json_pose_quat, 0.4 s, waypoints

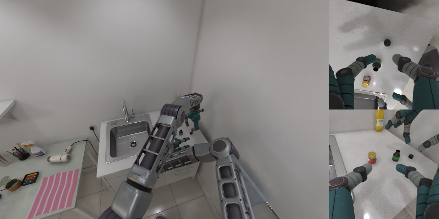R 710 332 94, 93 15 -34, 21 -97 13, 72, tips 0 -51 232, 37 161 210, 0 49 234, -37 164 207. L 920 219 106, 1 3 -100, -56 -83 -3, 48, tips 0 40 232, 37 -164 207, 0 -36 234, -37 -164 206. Camera 55 42 1056, 67 35 -65, 46 -89 0
{"right": {"position": [0.710, 0.332, 0.094], "rotation": [0.006, -0.808, -0.125, -0.576], "gripper": 0.072, "thumb": [0.000, -0.051, 0.232], "index": [0.037, 0.161, 0.210], "middle": [0.000, 0.049, 0.234], "ring": [-0.037, 0.164, 0.207]}, "left": {"position": [0.920, 0.219, 0.106], "rotation": [0.016, -0.956, 0.295, 0.002], "gripper": 0.048, "thumb": [0.000, 0.040, 0.232], "index": [0.037, -0.164, 0.207], "middle": [0.000, -0.036, 0.234], "ring": [-0.037, -0.164, 0.206]}}

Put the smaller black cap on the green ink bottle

{"right": {"position": [0.765, 0.249, 0.104], "rotation": [0.044, -0.800, -0.175, -0.573], "thumb": [0.000, -0.052, 0.232], "index": [0.037, 0.165, 0.205]}, "left": {"position": [0.935, 0.195, 0.082], "rotation": [0.017, -0.966, 0.259, -0.003], "thumb": [0.000, 0.040, 0.233], "middle": [0.000, -0.037, 0.235]}}
